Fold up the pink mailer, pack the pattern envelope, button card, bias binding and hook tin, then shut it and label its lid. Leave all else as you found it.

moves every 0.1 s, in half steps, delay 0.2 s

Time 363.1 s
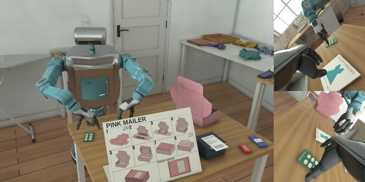C524 R433681540500600500600500506072t515488623i515605624m506543574e363642589 L485668540497600499588503547026t515474625i521433625m504433625e503629618

R498544500t500511499i500491492
R500536500t500509496i500496493
R502528500t500508493
R500524500t500505493
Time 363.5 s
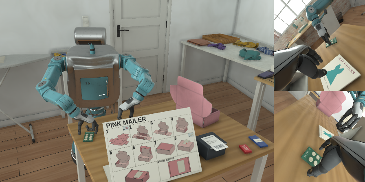C524 R432690540500600500600500506050t515500624i515586621m506543574e362646590 L484668540497600499588503547026t515474625i521433625m504433625e503629618

R500522500t500503494
Rt500501498
R502514502t500502498
hold
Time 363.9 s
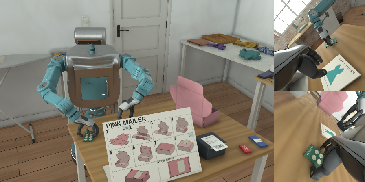C524 R432694540500600500600500506041t515508617i515584616m506543574e363648590 L484668540497600499588503547026t515474625i521433625m504433625e503629618

Rt500502499
Rt500504496i500497496
R500514502t501506493i500495493
R500516500t501506493i501495493
